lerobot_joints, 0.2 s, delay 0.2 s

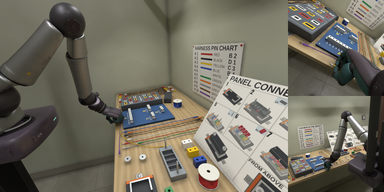R joints -3 54 36 129 -138 49 157, 400 221 -5, 0 16 -99, 100 0 0, 0, tips 18 37 105, 19 53 107, 6 44 68, -10 40 61, -21 39 55. Torso joints 664. Base. Camera 482 -495 405, 13 93 -35, 98 -18 -12
{"j1.pos": -3.5, "j2.pos": 53.9, "j3.pos": 35.7, "j4.pos": 128.9, "j5.pos": -137.9, "j6.pos": 49.5, "j7.pos": 156.8, "grip.pos": 0, "thumb_x.pos": 17.8, "thumb_y.pos": 36.9, "thumb_z.pos": 105.4, "index_x.pos": 19.0, "index_y.pos": 53.2, "index_z.pos": 107.2, "middle_x.pos": 6.3, "middle_y.pos": 43.7, "middle_z.pos": 68.3, "ring_x.pos": -10.1, "ring_y.pos": 40.1, "ring_z.pos": 60.8, "little_x.pos": -21.5, "little_y.pos": 39.2, "little_z.pos": 55.2, "t1.pos": 663.6, "forward.pos": 0.0, "left.pos": 0.0, "turn_left.pos": 0.0}

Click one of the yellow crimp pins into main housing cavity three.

{"j1.pos": -3.0, "j2.pos": 51.1, "j3.pos": 36.5, "j4.pos": 129.6, "j5.pos": -135.6, "j6.pos": 47.7, "j7.pos": 155.4, "grip.pos": 0, "thumb_x.pos": 19.2, "thumb_y.pos": 50.0, "thumb_z.pos": 99.2, "index_x.pos": 21.4, "index_y.pos": 41.7, "index_z.pos": 100.2, "middle_x.pos": 6.4, "middle_y.pos": 43.7, "middle_z.pos": 66.6, "ring_x.pos": -10.1, "ring_y.pos": 41.4, "ring_z.pos": 58.7, "little_x.pos": -21.3, "little_y.pos": 39.7, "little_z.pos": 54.2, "t1.pos": 663.5, "forward.pos": -0.1, "left.pos": 0.0, "turn_left.pos": 0.0}
